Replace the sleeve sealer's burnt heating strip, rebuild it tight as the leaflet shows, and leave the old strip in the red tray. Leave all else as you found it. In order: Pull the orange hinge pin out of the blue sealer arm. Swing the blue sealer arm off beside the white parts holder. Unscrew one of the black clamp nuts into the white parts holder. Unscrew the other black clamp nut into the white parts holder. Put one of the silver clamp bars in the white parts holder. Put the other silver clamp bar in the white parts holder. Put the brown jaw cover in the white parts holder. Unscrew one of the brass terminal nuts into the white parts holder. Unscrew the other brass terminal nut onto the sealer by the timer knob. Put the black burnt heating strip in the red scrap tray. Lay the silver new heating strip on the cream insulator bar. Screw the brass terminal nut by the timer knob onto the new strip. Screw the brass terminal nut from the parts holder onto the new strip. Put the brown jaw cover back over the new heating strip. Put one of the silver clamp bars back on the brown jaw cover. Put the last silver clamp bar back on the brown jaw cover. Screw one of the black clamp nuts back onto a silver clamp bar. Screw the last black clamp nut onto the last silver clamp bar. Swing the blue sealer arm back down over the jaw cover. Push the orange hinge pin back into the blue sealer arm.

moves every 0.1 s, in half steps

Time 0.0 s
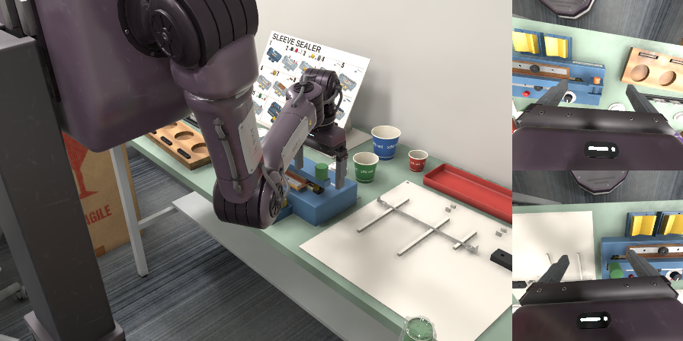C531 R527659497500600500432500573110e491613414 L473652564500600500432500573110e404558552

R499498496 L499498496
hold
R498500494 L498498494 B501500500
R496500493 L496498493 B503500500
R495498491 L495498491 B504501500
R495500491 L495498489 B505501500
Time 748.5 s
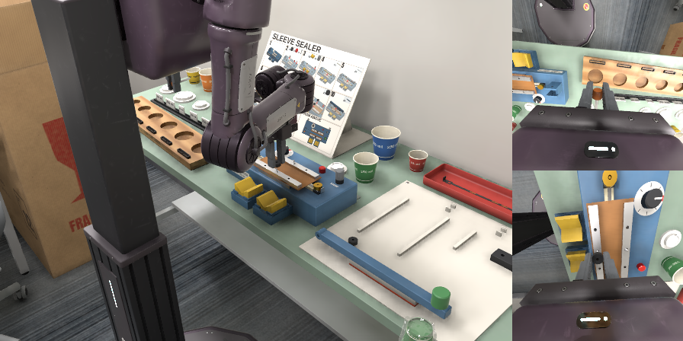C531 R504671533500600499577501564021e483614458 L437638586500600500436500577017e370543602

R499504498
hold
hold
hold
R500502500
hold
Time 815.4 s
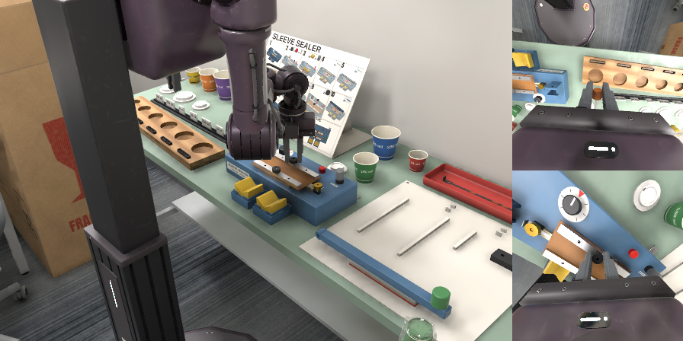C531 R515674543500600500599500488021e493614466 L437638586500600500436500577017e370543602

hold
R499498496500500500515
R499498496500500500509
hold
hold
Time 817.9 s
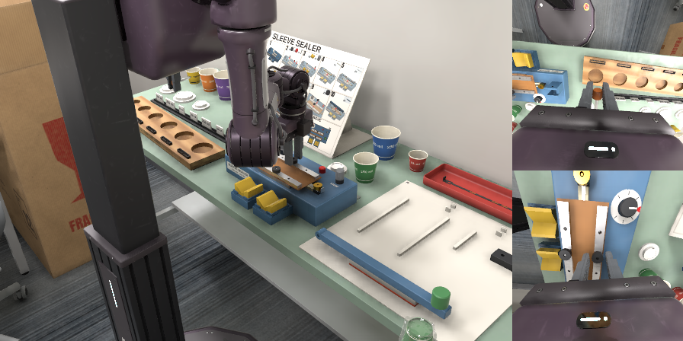C531 R515674543500600499557501582030e493614460 L437638586500600500436500577017e370543602

R501498496502402499500
R501500496501402502500
R501500498500402500500
R499500498500402500500
R499498498500402500500
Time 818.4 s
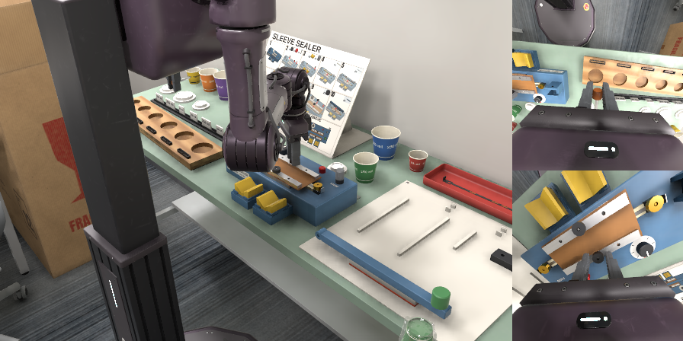C531 R516674543501600499467501594030e492614456 L437638586500600500436500577017e370543602

R498498499501402502500
R499500498500402500500
R499500498500402500500
R501498498500402500500
R501498498500402500500
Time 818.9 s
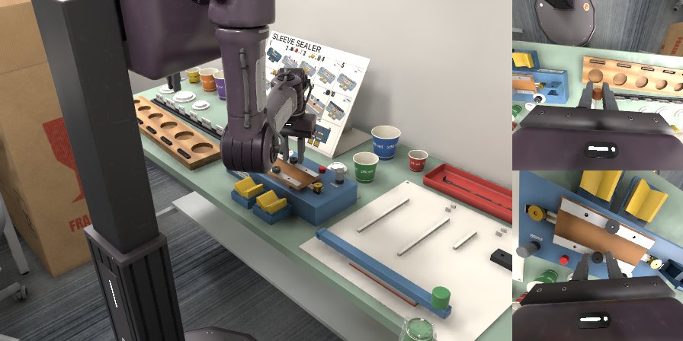C531 R515674543501600500404501528030e492614455 L437638586500600500436500577017e370543602

R499500498500402500500
R499500498500402500500
R501498498500402500500
R501498498499400502500
R501500498498402501500
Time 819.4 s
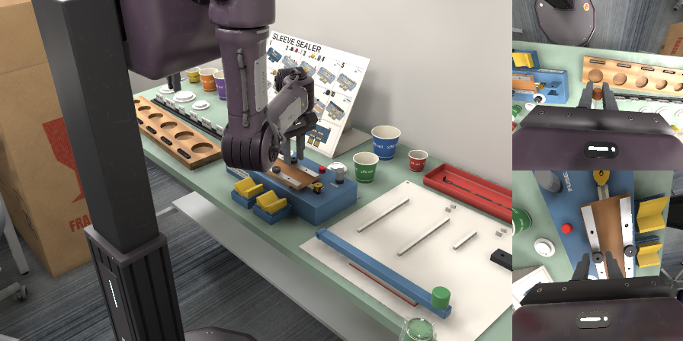C531 R516674543500600500421500438030e492614458 L437638586500600500436500577017e370543602

R499500498500402500500
R499500498500402500500e510500526
R499498498501402502500
R501498496501402502500
R499498496500402500500
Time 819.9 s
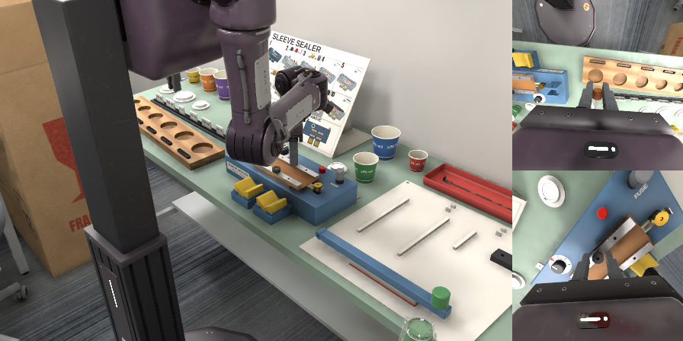C531 R516674543500600500505500400030e494615463 L437638586500600500436500577017e370543602

R499500496500402500500e510498514
R499498498500402500500e502498506
R499498496500402500500e499498502
R499498498500402500500e501500502
R499500498500400500500e501500504
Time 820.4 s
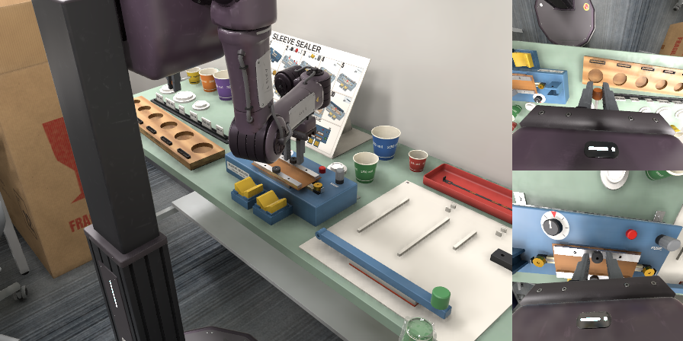C531 R515674543500600500584500445030e495614465 L437638586500600500436500577017e370543602

R499500496500400500500e501500502
R499500498500400500500e503498503
R501498498500404500500e504498507
R501498496500422500500
R499498496500446500500
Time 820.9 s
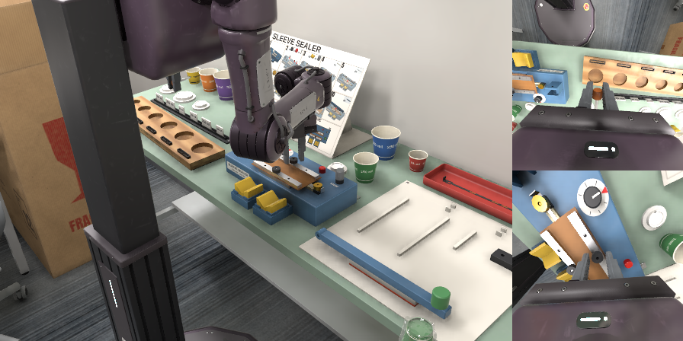C531 R515674543500600500595500530030e496614466 L437638586500600500436500577017e370543602

R499498498500470500500e502500506
hold
hold
hold
R501500498500502500470
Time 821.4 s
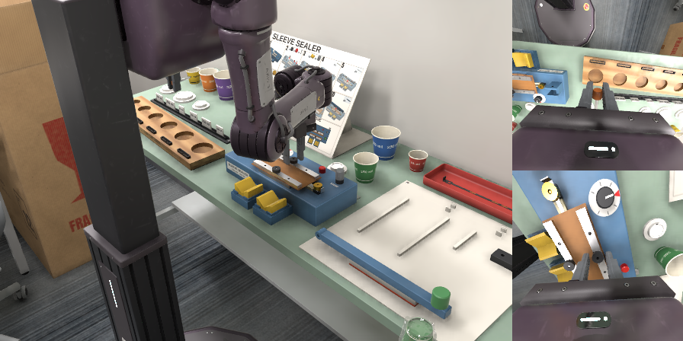C531 R515674543500600500590500543030e496614466 L437638586500600500436500577017e370543602

hold
hold
hold
hold
hold
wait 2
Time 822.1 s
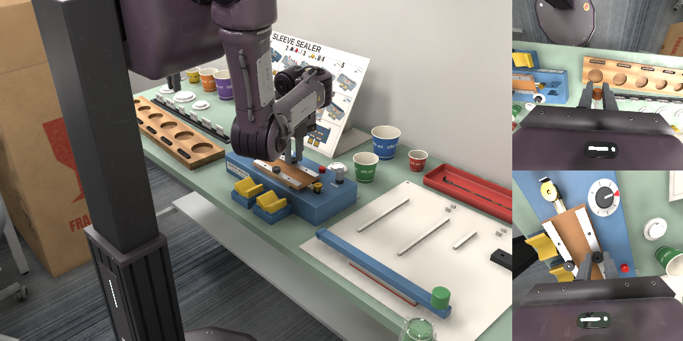C531 R515674543500600499591500542021e496614466 L437638586500600500436500577017e370543602

R499498498500520500500
R499498496500544500500
R499498496502570499500
R501498498502590499500
R501498498500598500500
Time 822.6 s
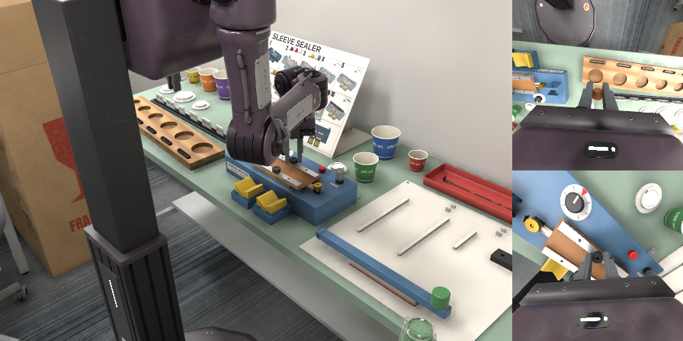C531 R515674543500600500600500493021e494614463 L437638586500600500436500577017e370543602

R501498498500600500500
R501498498500600500500
R501498498500598500500
R501498498502598499500
R501498498502598499500
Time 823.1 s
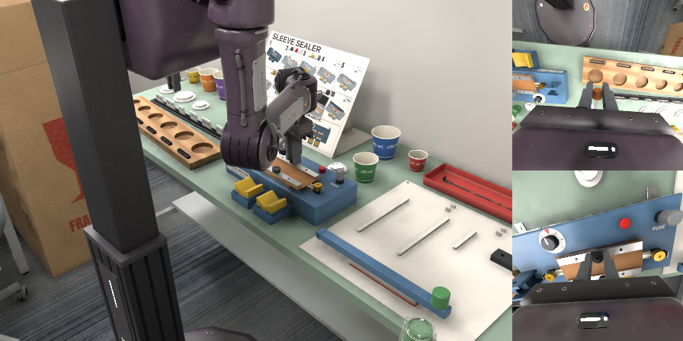C531 R515674543500600500544500410021e492615459 L437638586500600500436500577017e370543602

R501498498500598500500
R501498498500598500500
R501498498500600500500
R501498498499600498500
R501498498499598498500
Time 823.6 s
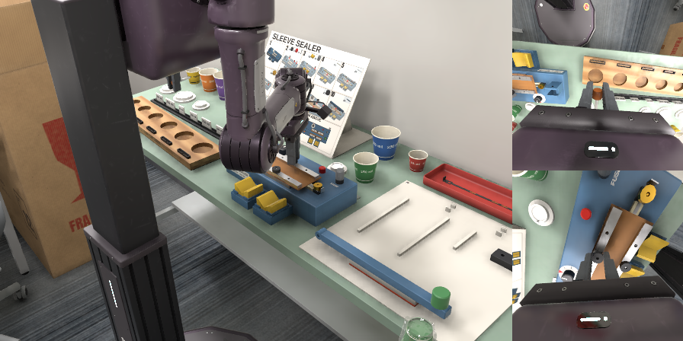C531 R515674543500600500452500412021e491614456 L437638586500600500436500577017e370543602

R501498498500598500500
R501498498500598500500
R501498498502598499500
R501498498502598499500
R501498498500598500500
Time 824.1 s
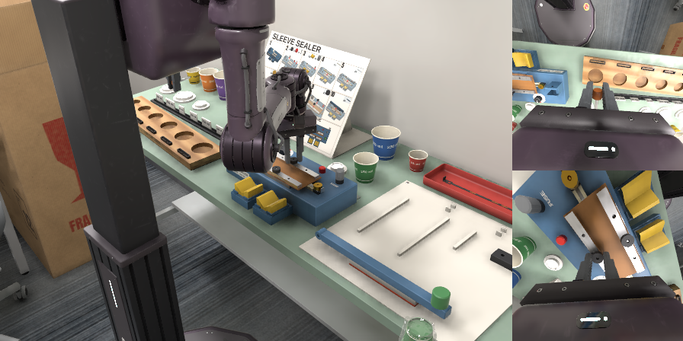C531 R515674543500600500401500487021e491614456 L437638586500600500436500577017e370543602

R501498498500598500500
R501500498500598500500
R501500498500600500500e506500521
R499500498500600500500
R499498498500598500500
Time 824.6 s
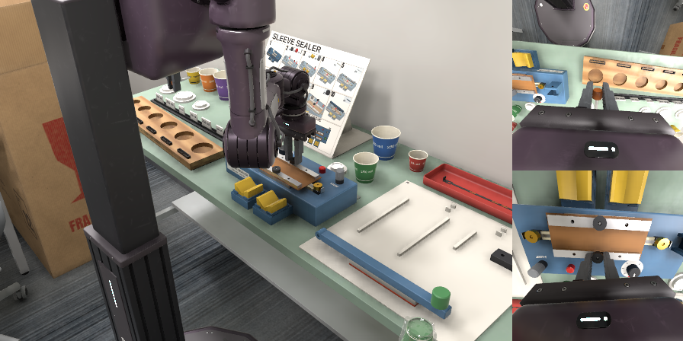C531 R516674543500600500432500574021e492615459 L437638586500600500436500577017e370543602

R501498498500598500500
R501498498500598500500
R499498498500598500500
R499498498499598498500
R499500498499598498500e499498519
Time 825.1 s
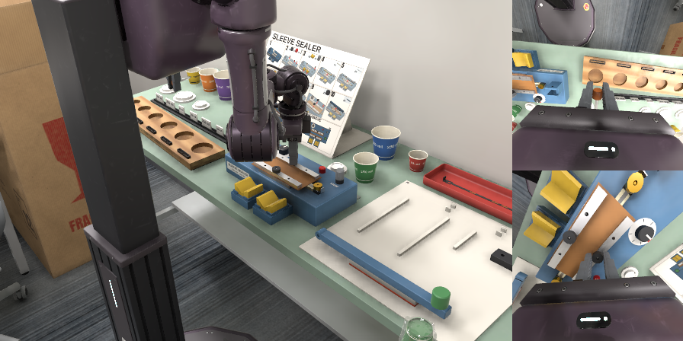C531 R515674543500600499520501598021e493614465 L437638586500600500436500577017e370543602

R501500498502598499500e497498509
R501500496502598499500e497500505
R501500498502600499500e499500502
R499500498500600500500e498498501
R499500498500598500500e498498501
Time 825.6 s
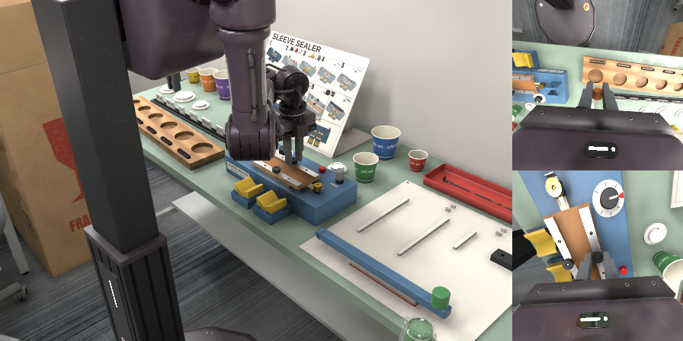C531 R515674543500600499591501541021e493614466 L437638586500600500436500577017e370543602

R499498498500594500500e501500502
R501498498499578498500
R501498498499556498500e502500501
R501498498502530499500
hold
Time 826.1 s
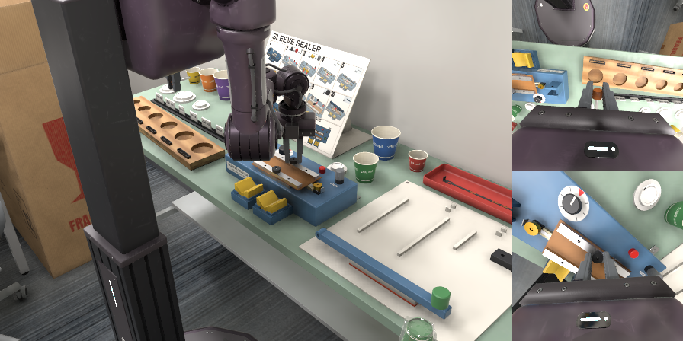C531 R515674543500600500599500488021e492614465 L437638586500600500436500577017e370543602

hold
hold
R501498498500500500514
R501498498500500500509
hold
hold
